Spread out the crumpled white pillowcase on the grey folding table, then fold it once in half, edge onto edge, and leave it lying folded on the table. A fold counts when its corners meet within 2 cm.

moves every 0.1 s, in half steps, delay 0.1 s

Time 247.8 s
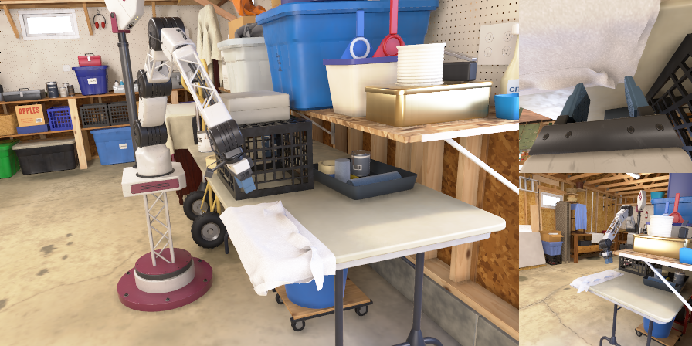C515 R482609587528595514463497593056e406471692

R506506500497486503500
R509508501495478504500
R511510503493474504497
R513512502493472504500
R513514502493470504500
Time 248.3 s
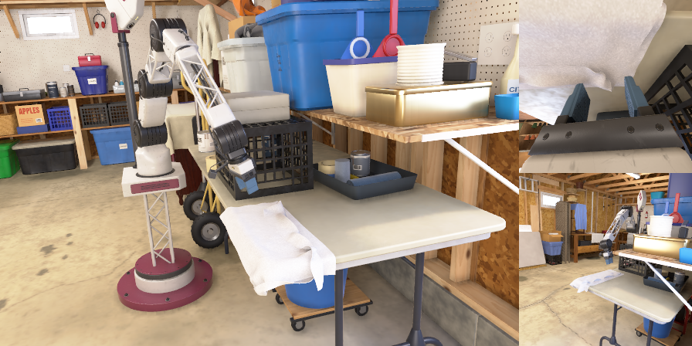C515 R485610588523596514448500585056e409474692

R513512502493470504500
R513510502491470505500
R513510500491470505500
R513510500493470504500
R513512502493470504500
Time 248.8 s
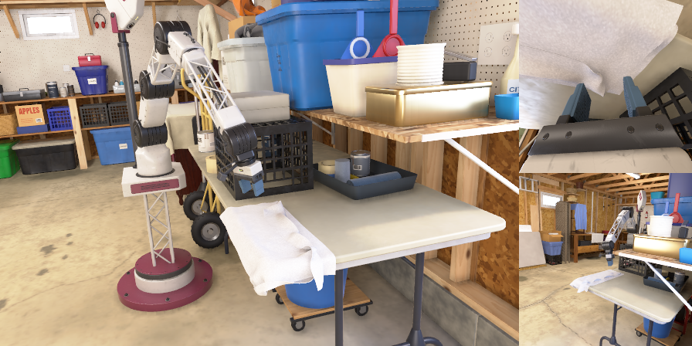C515 R488613588515598512426503567053e413476691

R513512502493470504497
R513512502493470504500
R513512500491470505496
R513512500491470505500
R515510500493472504500
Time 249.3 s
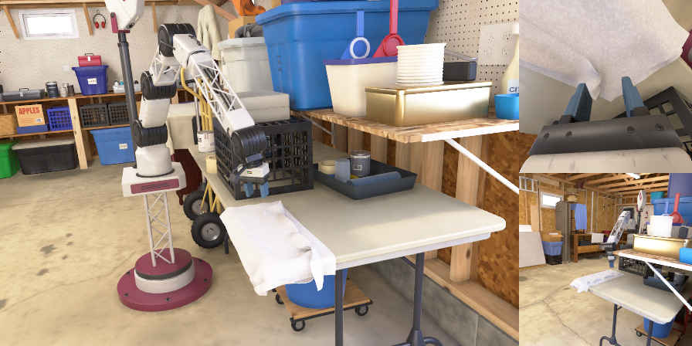C515 R491616588508599509411503546049e416478692

R515510502493472504500
R515510502491470505500
R513510500491470505500
R511510501493472504497
R511508501495478504497
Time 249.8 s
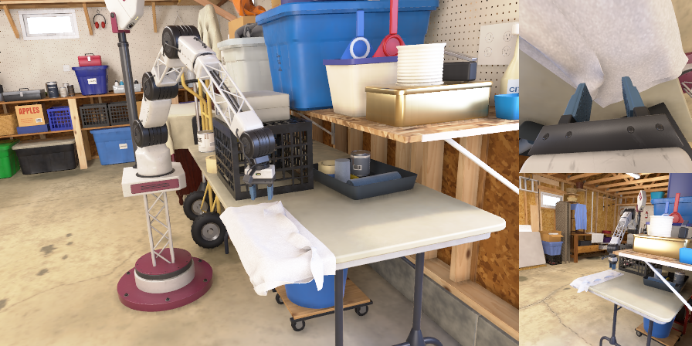C515 R495619588501600502401501517049e421481692

R508506500496484501497
R504504499498492501497
hold
hold
hold
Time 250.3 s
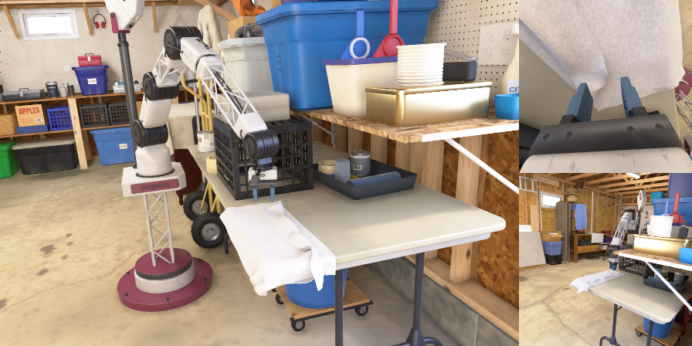C515 R497621588500600500400500507046e422481693

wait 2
R503518503499506498500
R508536504499512498497
R508542504499514498500
R505536503499512498500
R503532501
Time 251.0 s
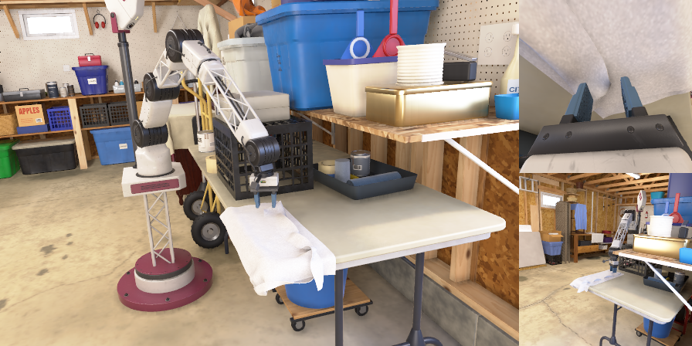C515 R498628589502600500401502516043e424485691

R500526500500502500500
R500514500
hold
hold
R500500500500500500492
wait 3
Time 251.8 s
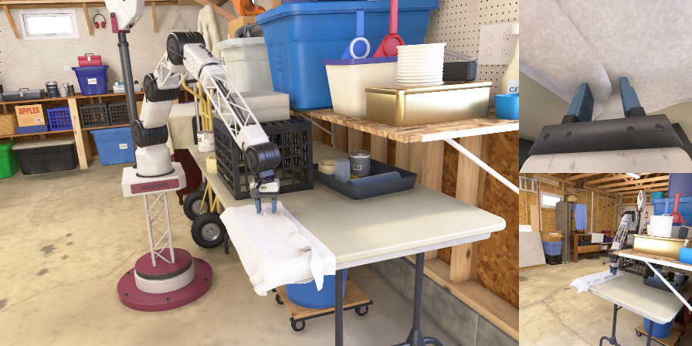C515 R498632589502600500401502517043e425487690

hold
hold
R500500500500500500491
hold
hold
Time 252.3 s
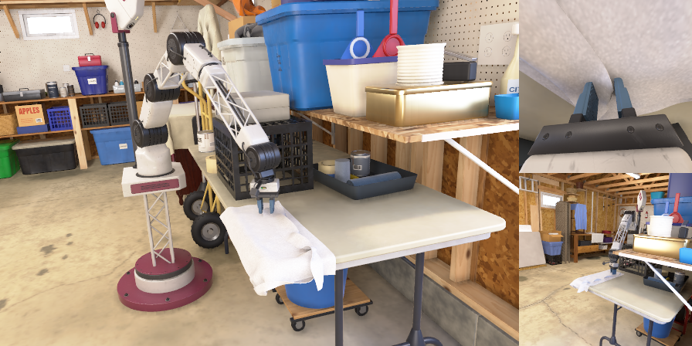C515 R498632589502600500401502517026e425487690

hold
R500500500500500500491
hold
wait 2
R500500500500500500493
hold
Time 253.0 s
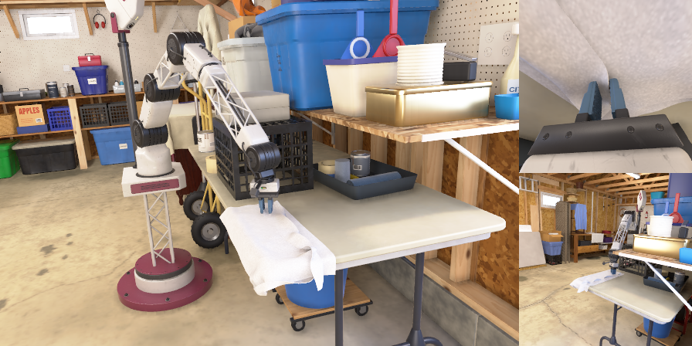C515 R498632589502600500401502517011e425487690

R500500500500500500497
hold
R500500500500500500505
hold
hold
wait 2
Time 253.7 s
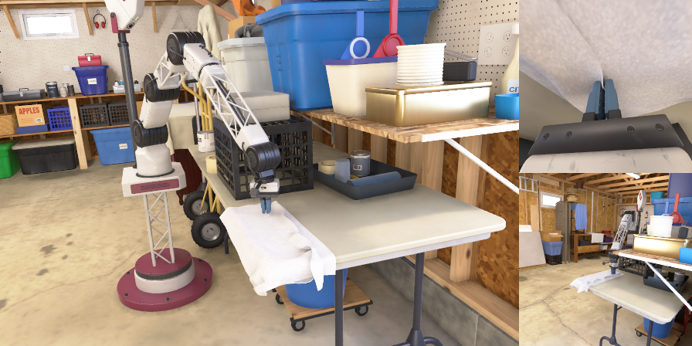C515 R498632589502600500401502517009e425487690

hold
hold
hold
R500500500500500500495
hold
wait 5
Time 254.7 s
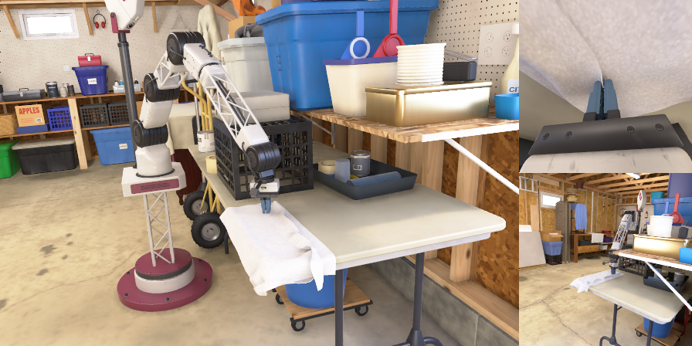C515 R498632589502600500401502517003e425487690

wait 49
R492480494
R484458488500498500500
R481442485501496502500
R479440486501496502500
R476438482501496502500
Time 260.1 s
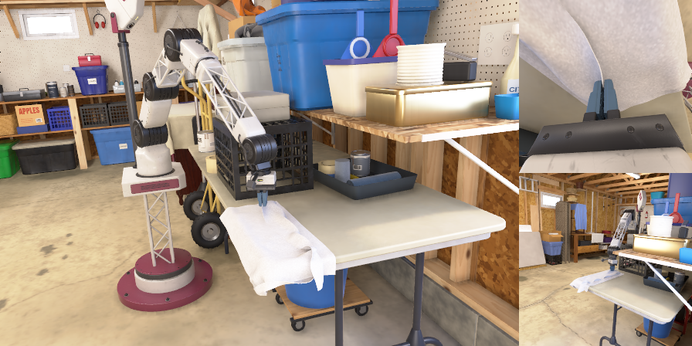C515 R494621586501600500401501515003e420481692

R474434479501494502500
R473426475501494502500
R471420475500492500500
R469420476500492500500
R468420472500492500500
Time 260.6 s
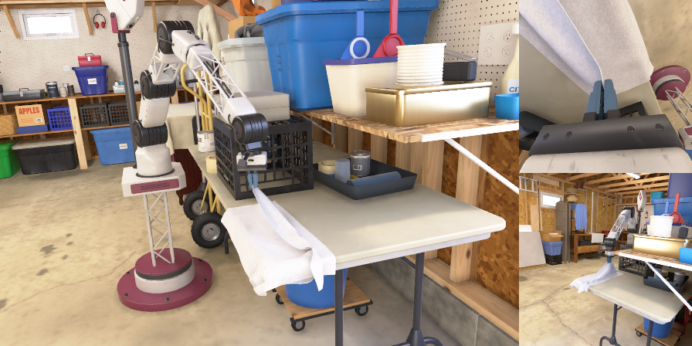C515 R487601580500600500400500509003e413473694

R466420471500492500500
R466422471500492500500
R463420470
R459424469
R454430468
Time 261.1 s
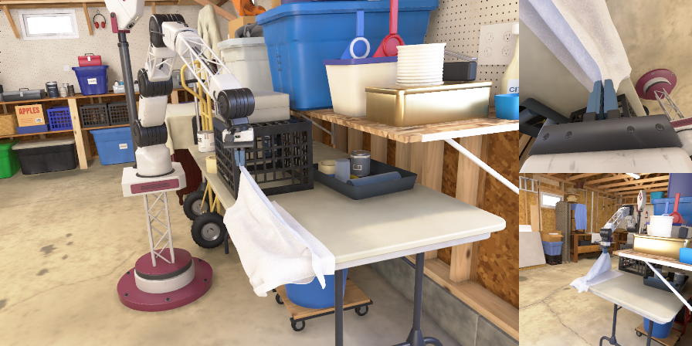C515 R477580572500600500400500504003e405467696

R454442473501498502500
R453482490501492502500
R459528511500488500500
R465554523500486500500
R470556526500486500500
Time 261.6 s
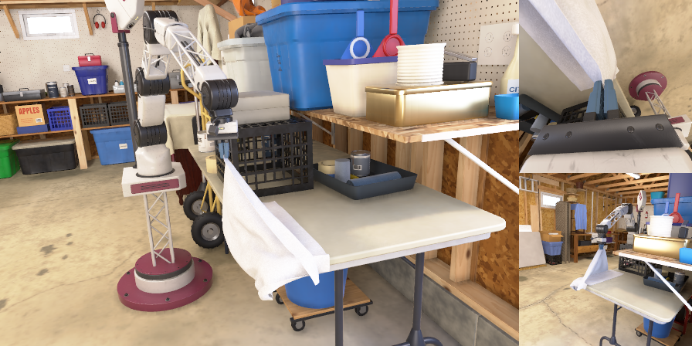C515 R465579571500600500400500496003e399464697

R476556524500488500500
R483544518500492500500
R489524512500496500500
hold
hold
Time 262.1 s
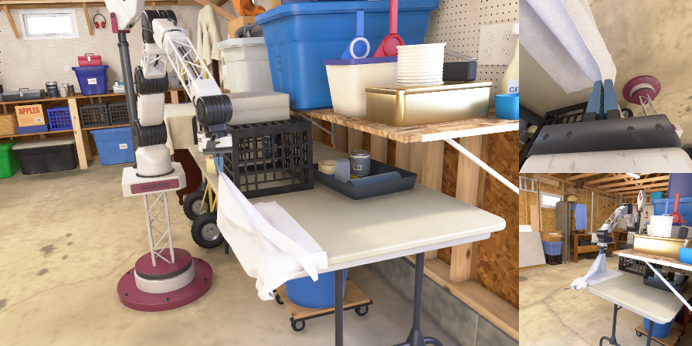C515 R461588576500600500401500489003e398463698

hold
hold
hold
hold
hold
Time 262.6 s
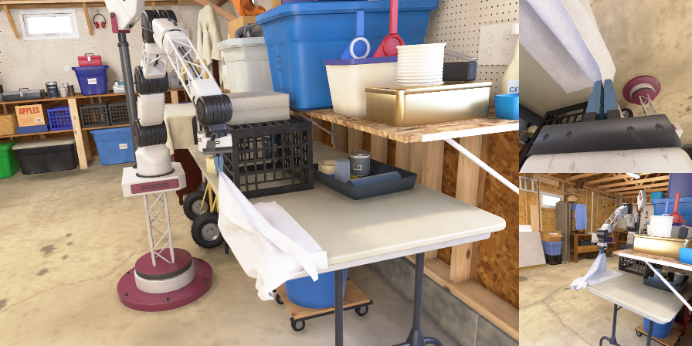C515 R461588576500600500401500489003e398463698

hold
hold
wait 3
R519504513504498499500
R538506528508494498500
R554510540511492496500
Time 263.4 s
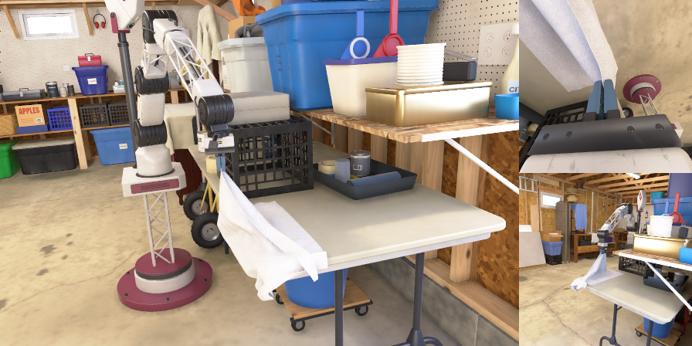C515 R465589578501600503401501488003e400464698

R565512547513492496500e532504502
R569518554516492497500e536506501
R567522552516490497500
R564528551517490495500
R557534547519492494500
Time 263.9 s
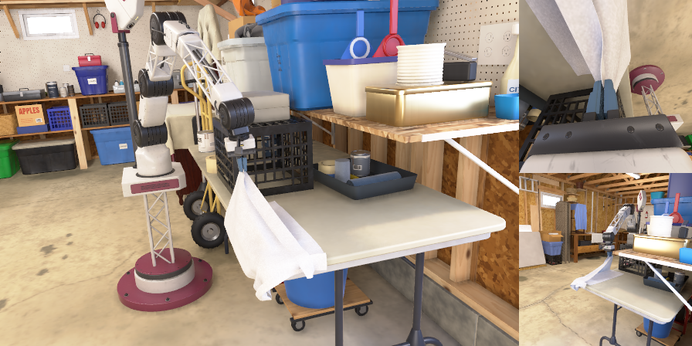C515 R483594592504599517402507480003e409467698

R550542545521492493500
R544548541523494493500
R541550537523494493500
R537550537523494493500
R526540530517496495500
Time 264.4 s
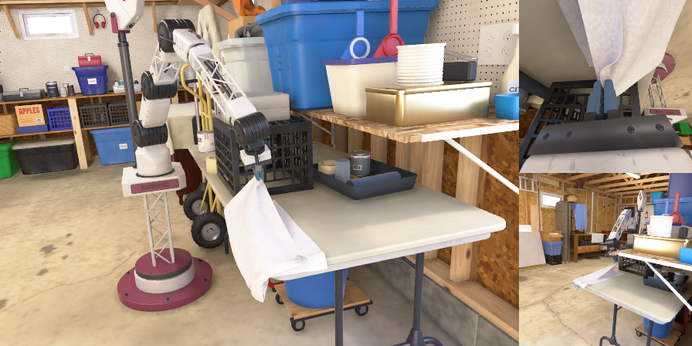C515 R495606603508593537404517476003e417476694

R518524517511498495500
R512516511507498496500
R509516510508498498500
R511514509508498498500
R512514511508498498500e503530503
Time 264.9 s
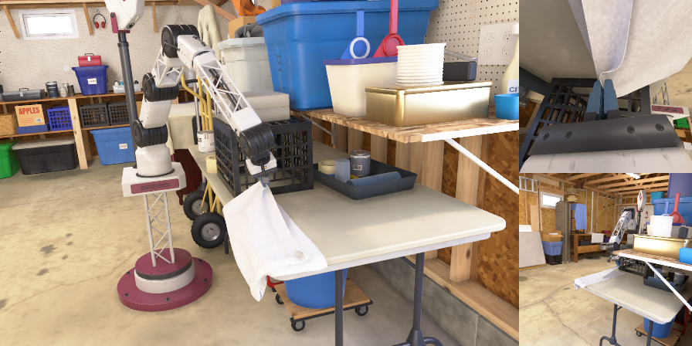C515 R499612606510589544406522476003e420480691

R512520513506498498500e499546511
R511528515506498498500e495560516
R510534518508498498500e497562516
R512534517e501544510
R511536515e506528505
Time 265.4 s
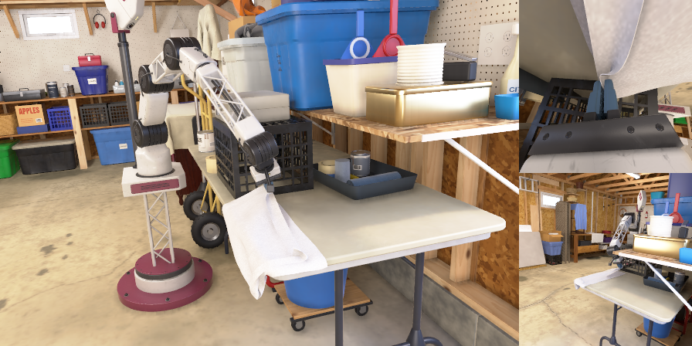C515 R502619610510586549406525475003e420494694

R508536512e506522505
R506536513e505524503
R506536513e505524503
R504532511e503520503
R502522508
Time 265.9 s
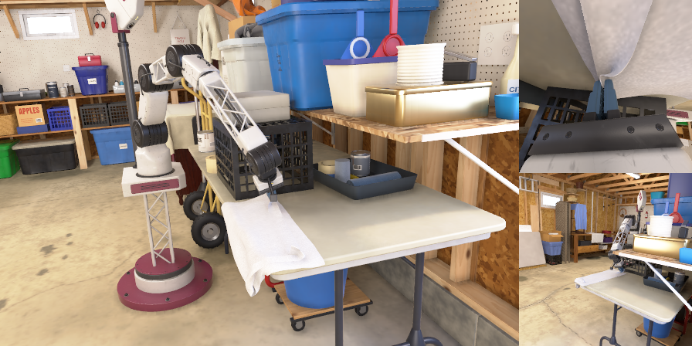C515 R503628613510586549406525476003e421500695

R501508504
hold
hold
hold
hold
hold
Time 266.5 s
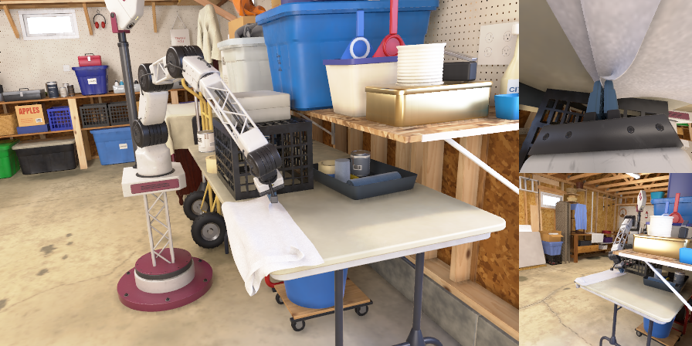C515 R504628613511587549406525475003e421500695

R499508503501506502500
R499508503501512504500
R496508501502514506500
R496506499504516505500
R497506499504516505500
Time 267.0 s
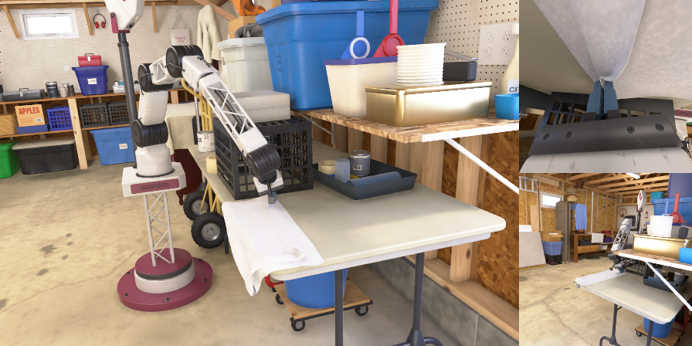C515 R504629613513587549404522485003e421500695

R499504498502516506500
R500504500502516506500
R498502501501514504500
R498502501501508502500
hold
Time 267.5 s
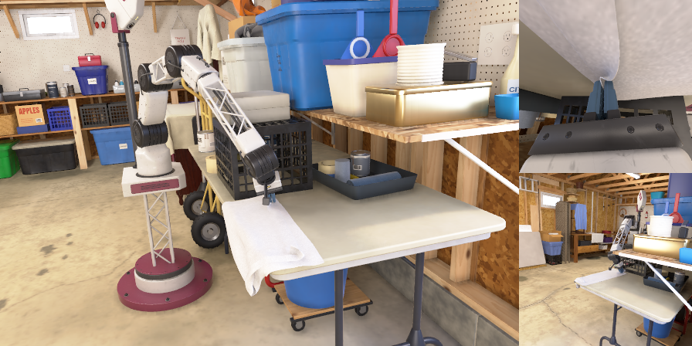C515 R503629613515586548402519497003e420499695

R500502500
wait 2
Re505490494
Re507480489
Re509478489
Re509478489
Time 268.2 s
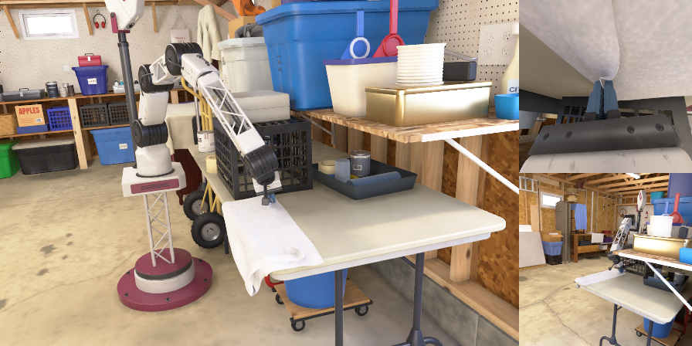C515 R503629613515586548402519497003e421496693

Re509478489
Re509480489
Re509482489
hold
Re508486491
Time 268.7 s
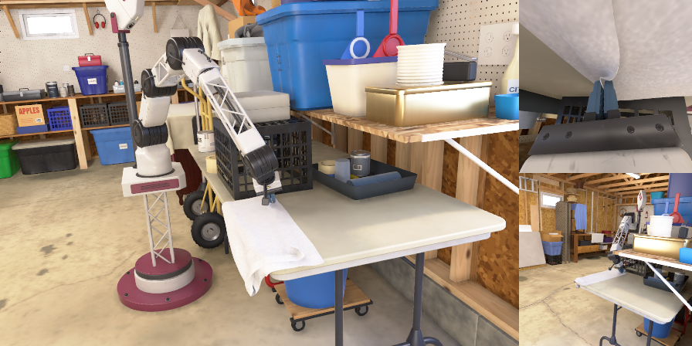C515 R503629613515586548402519497003e423491690

hold
Re508486491
hold
Re505490494
hold
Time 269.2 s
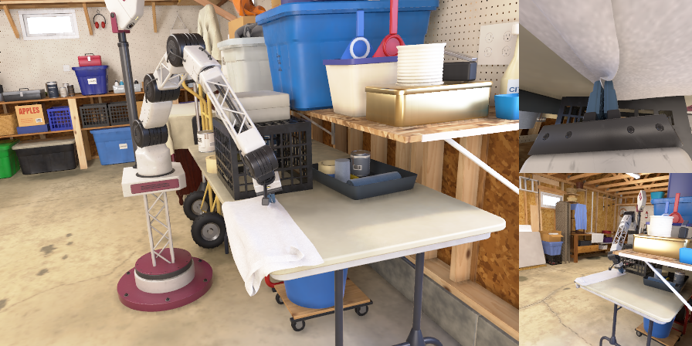C515 R504629613516587548402519497003e425488688

hold
hold
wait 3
R508502498500506500500
R515502495501510502500
R519504494501512502500
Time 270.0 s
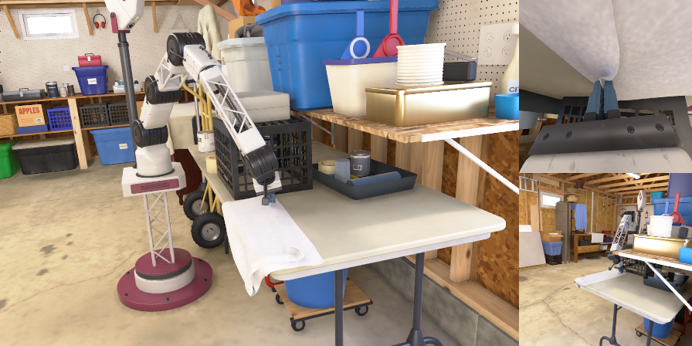C515 R505629612517586547402519500003e425488688

R519504494500510500518
R511502496500506500500
R504500499
hold
R502498499
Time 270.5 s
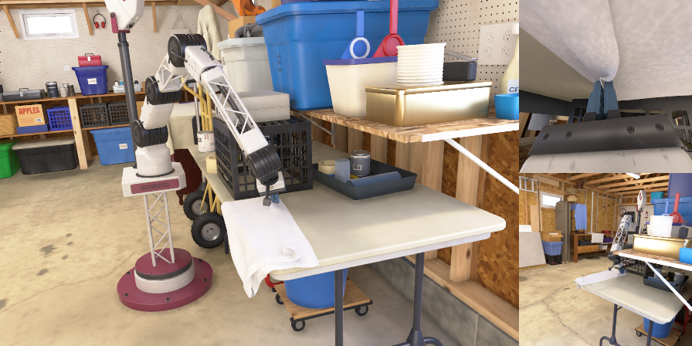C515 R507629611518587547402518506012e426489688

hold
R503496501
R518498503
R532496502
R532486494494502500500
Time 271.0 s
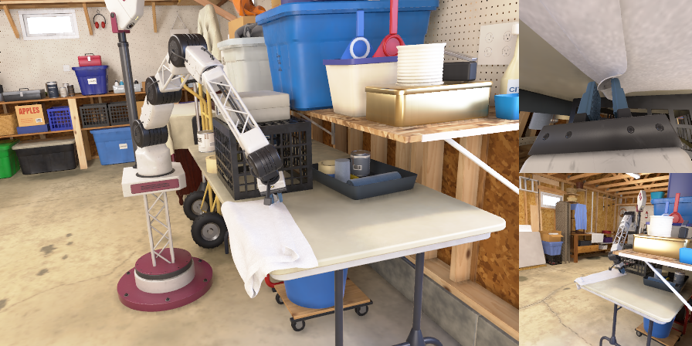C515 R510629612519587547402518506021e428490688

R522470483486506502507
R515452468478508503500
R508444453473510502510
R504448432473510502500
R500464412476508503500
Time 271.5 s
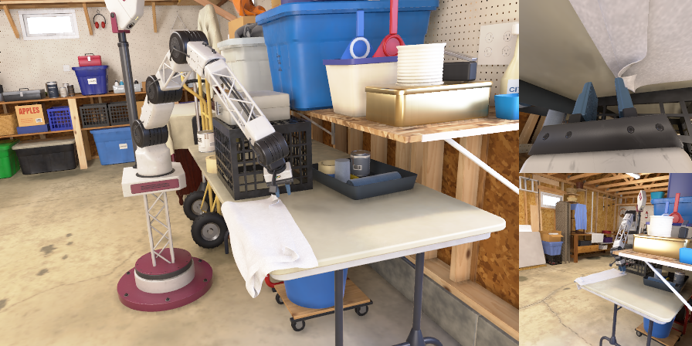C515 R515618603519593530402517509031e426484692

R497476403478508503500
R495484397478508503504
R495486397478506503500
R497486396478506503500
R497486396478508503500
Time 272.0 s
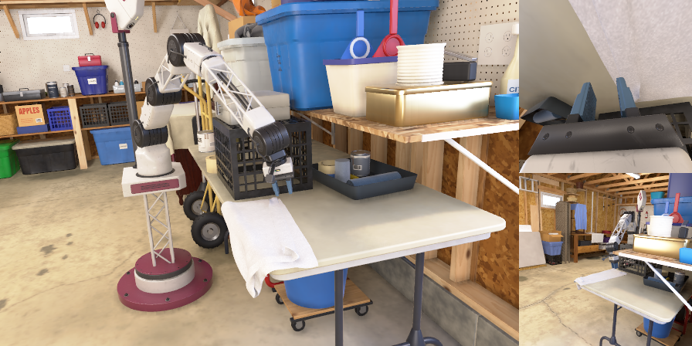C515 R514612577518598509402517512035e425491684

R494486395480508502504
R495492397480506498500
R496498401483506493500
R497502403485506486500
R495506403486506481500
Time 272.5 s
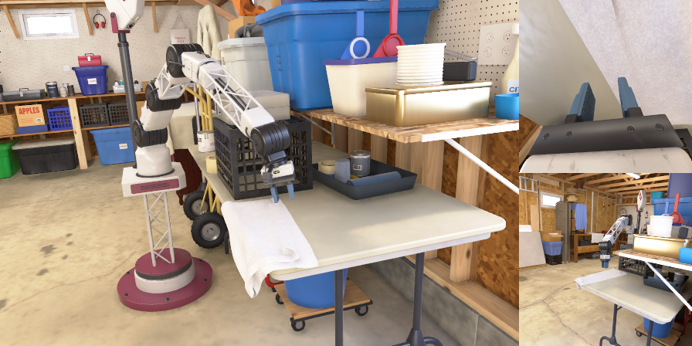C515 R513609549520598491404521515039e424503674

R497508404487506479500
R498510406487504479503
R495510405487504479500
R498508406487504477504
R495510405487506477500
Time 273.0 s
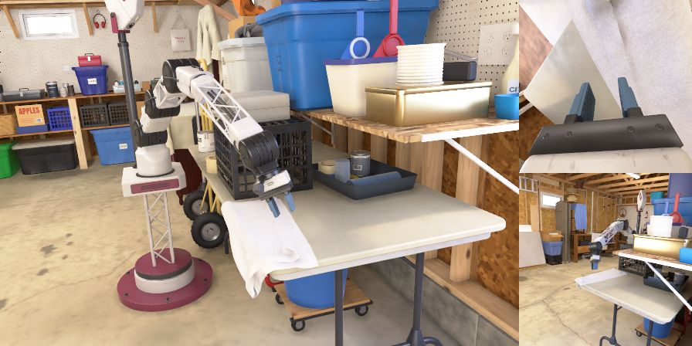C515 R512611526535591480409538516039e421515665

R495510409487506479500
R498508425490504482500
R497506442491502486500
R498504467
hold
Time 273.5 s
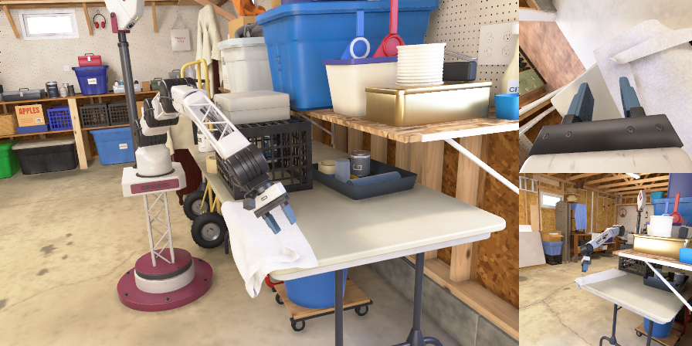C515 R510612504549581470418555515043e418534654

hold
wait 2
R500500500
hold
R503500501
hold
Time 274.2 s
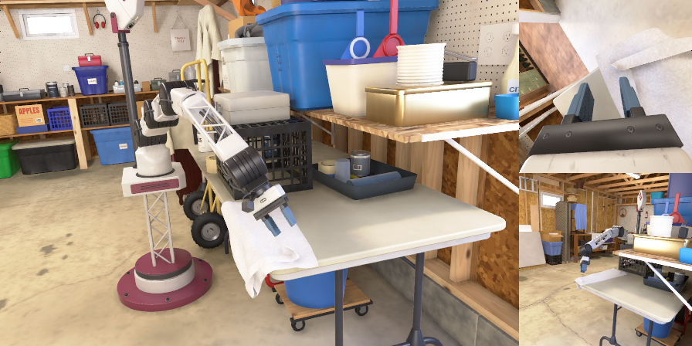C515 R511612503550581469418556514043e418534654

hold
hold
hold
R491504519504500505494
R482508541509498514483
R472508563511496522500
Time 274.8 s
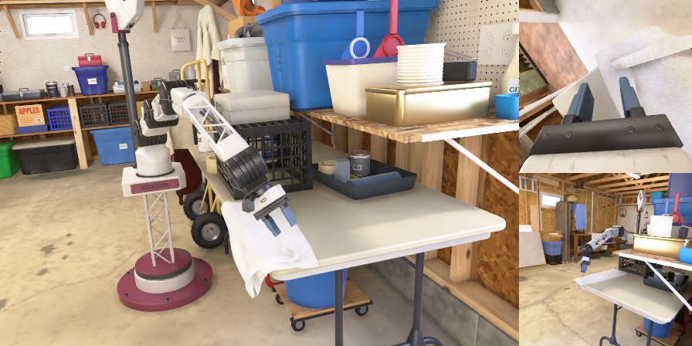C515 R510613506547583471417553515043e418529656

R466512578515496529471
R462514587516496533500
R459516588516496533483
R458516587516496533500
R461520583516496531495
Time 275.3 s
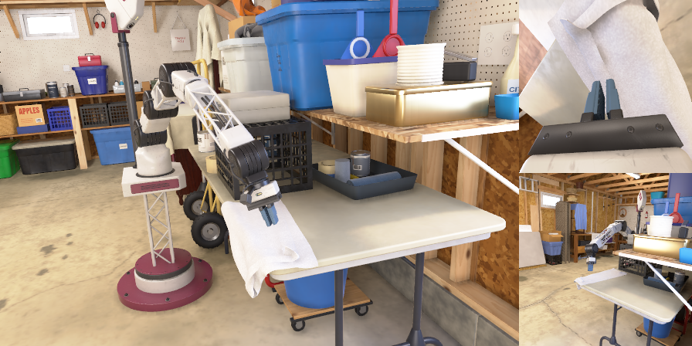C515 R500617528525596484405527517003e418512665

R468526577513496521500
R473528567508498512500
R474538558
R478542551
R484536534e500480506
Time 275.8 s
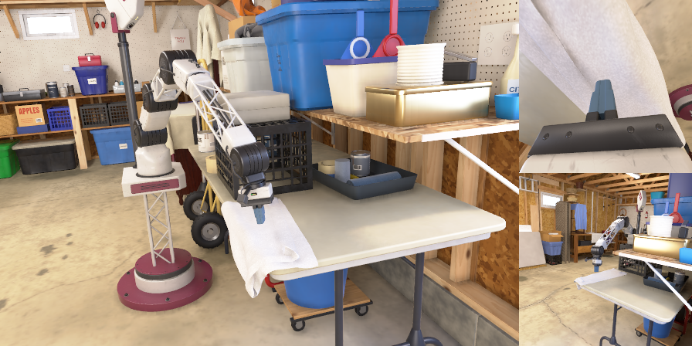C515 R492625547512599492402513517000e418503672

R491530519
R497526509
R498524507
R496514514
R495504525
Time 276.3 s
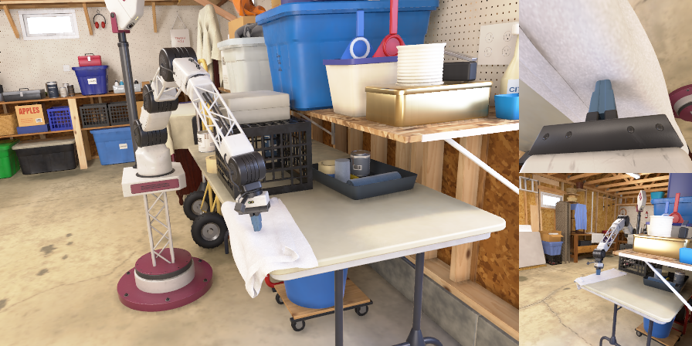C515 R491632551512599492402513517000e418501672

R496500528
R495492523
R498474507
R505456488500500500510
R513450460497498497500
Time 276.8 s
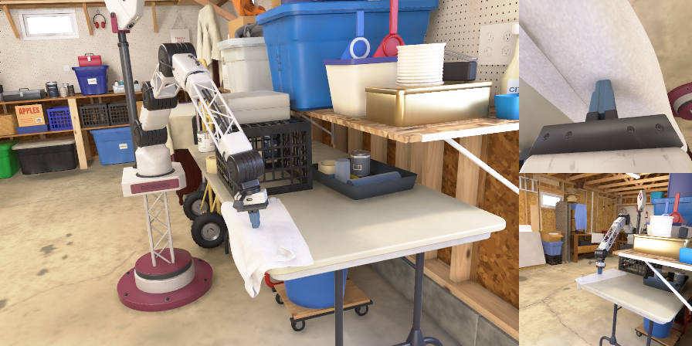C515 R490629556512599492402513517000e417497675

R517454434494496494520
R520456418491496492500
R523456411491498492529
R524462409491498492500
R524474411489498491523
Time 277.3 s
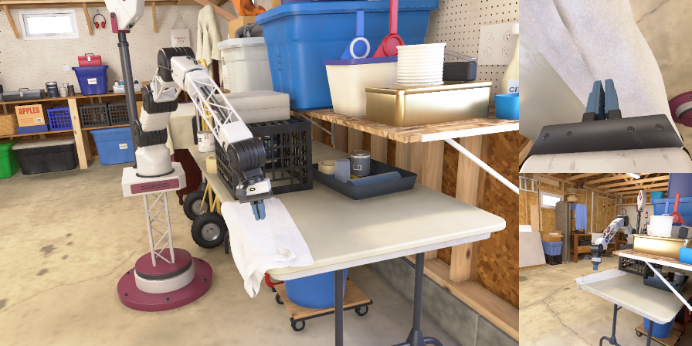C515 R495616536518597487403520513019e417506668

R526490416488496487500
R526500421487496485505
R524512423488498487500
R525514427488498487504
R522514437488498487500
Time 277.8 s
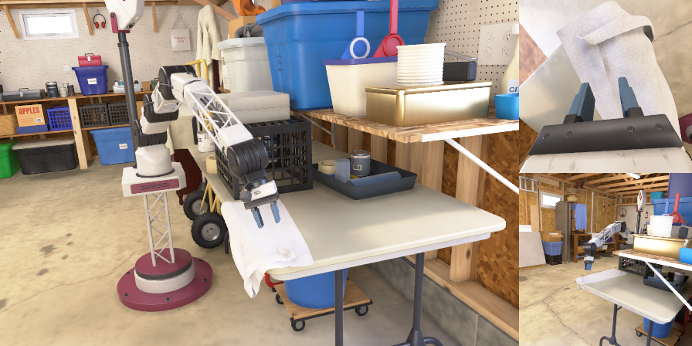C515 R501615514528593477405531508044e418526658

R517508448491498490500
R510506472494498494500
hold
hold
hold
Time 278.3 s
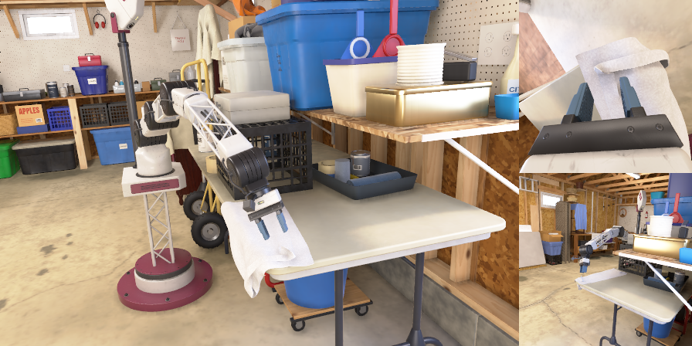C515 R504616505534590473407537505044e419533655

hold
R500500500
R505504494
R510512484500498500500
R512520479499496503503
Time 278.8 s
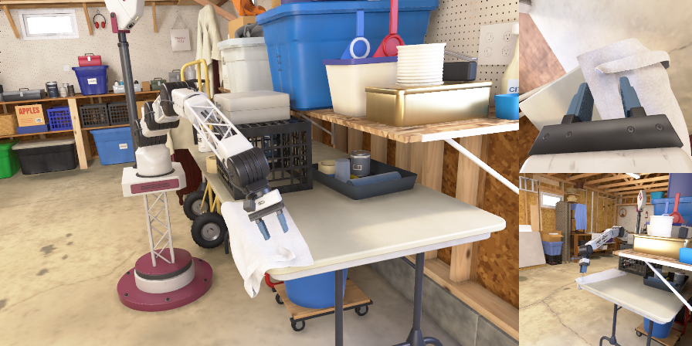C515 R505618504534590473407537504044e419537654

R512520477499496503500
R509512482
R503506491
hold
hold
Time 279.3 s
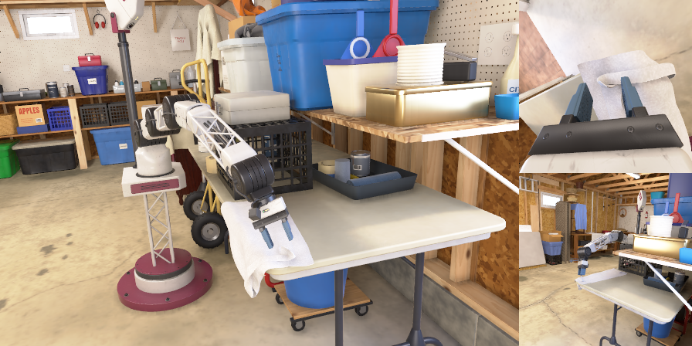C515 R507621500534590473407536502047e421546651

hold
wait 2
R504510499498498501497
R505520496498496501495
R506526494498496501500
R506522494498496501500
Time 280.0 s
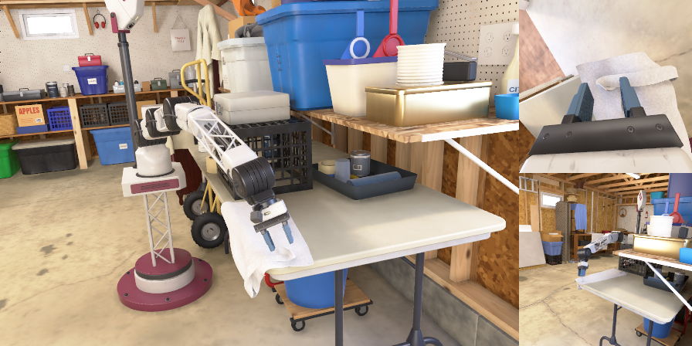C515 R508623500534590473407535500042e421548651

hold
hold
hold
R500502500500500500486
hold
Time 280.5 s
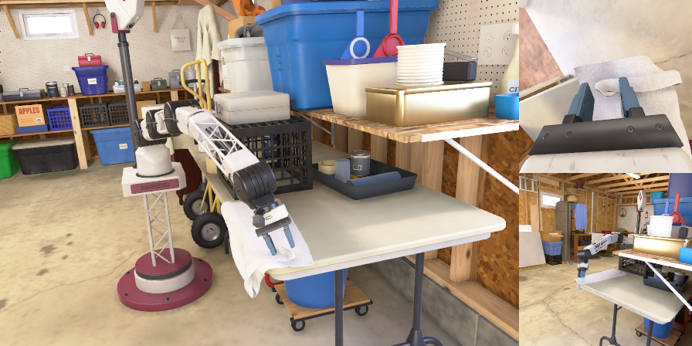C515 R508626499534590472406535499042e422552650

hold
hold
hold
hold
R500500500500500500486
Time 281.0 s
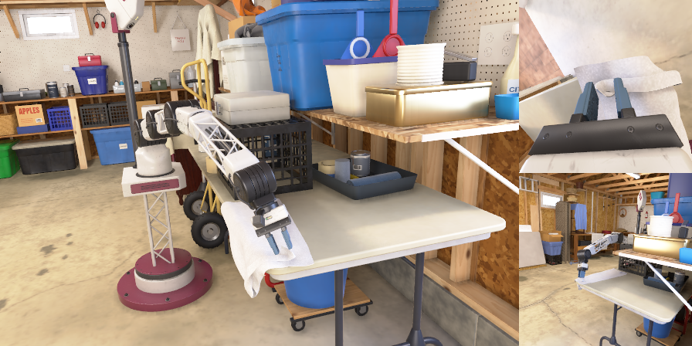C515 R508626499534590472406535499028e422552650

hold
hold
hold
R500500500500500500493
R500500500500500500493
R500500500500500500495
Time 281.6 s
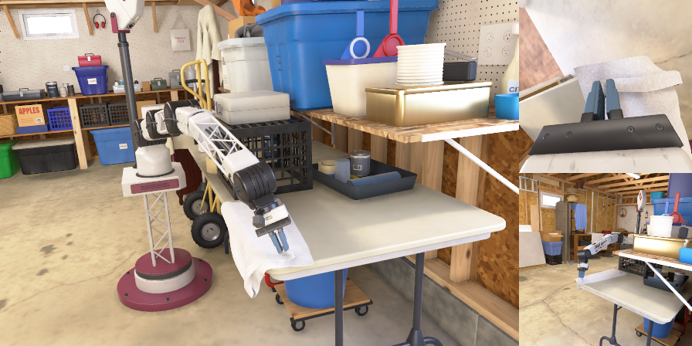C515 R508626499534590472406535499004e422552650

hold
hold
hold
hold
hold
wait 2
